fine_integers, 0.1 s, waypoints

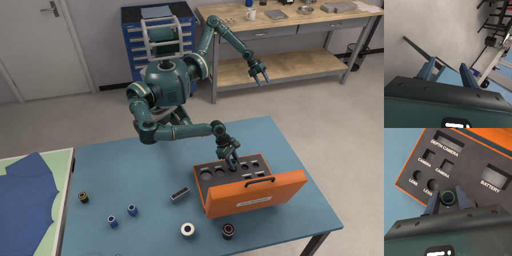R 614 -116 890, 49 8 -87, 16 -99 0, 38. L 357 523 918, 70 0 -71, 71 -1 70, 60. Base. Camera 1025 -789 1857, -52 51 -69, 71 70 -3
61390,-11585,89013,-29861,-2428,-7963,3812,35666,52343,91782,17676,17557,7252,5961,0,0,0

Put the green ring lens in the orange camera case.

61316,-11672,88808,-29862,-2434,-7957,3185,35636,52340,91712,17705,17586,7215,5961,31,8,2
